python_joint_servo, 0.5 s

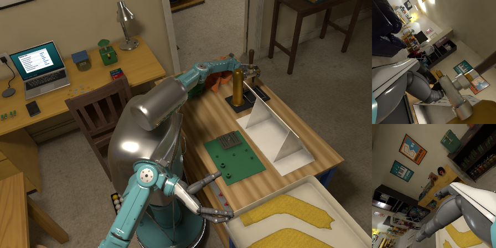R joints 60 97 15 142 -107 86 -16, 408 -358 481, 93 37 1, 35 -89 -29, 96, tips 15 -12 123, 21 106 124, 4 106 125. L joints 54 72 -61 31 -164 -91 -15, 483 565 165, 19 -97 16, -98 -20 0, 15, tips 15 -25 124, 15 -68 125, 6 -43 74. Torso joints 212. Base. Camera 461 -762 1223, -20 65 -73, 98 18 -11
right.servo_j([1.053, 1.698, 0.262, 2.478, -1.876, 1.508, -0.282])
right.gripper.move(0.096)
right.move_thumb(0.015, -0.012, 0.123)
right.move_index(0.021, 0.106, 0.124)
right.move_middle(0.004, 0.106, 0.125)
left.servo_j([0.948, 1.261, -1.068, 0.534, -2.864, -1.582, -0.258])
left.gripper.move(0.015)
left.move_thumb(0.015, -0.025, 0.124)
left.move_index(0.015, -0.068, 0.125)
left.move_middle(0.006, -0.043, 0.074)
torso.move(0.212)
base.move(0.000, 0.000, 0.000)

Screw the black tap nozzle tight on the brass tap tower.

right.servo_j([1.051, 1.698, 0.261, 2.478, -1.878, 1.506, -0.282])
left.servo_j([0.666, 1.494, -1.047, 0.989, -2.512, -1.274, -0.510])
left.gripper.move(0.000)
left.move_thumb(0.017, -0.048, 0.117)
left.move_index(0.018, -0.048, 0.119)
left.move_middle(0.006, -0.043, 0.070)
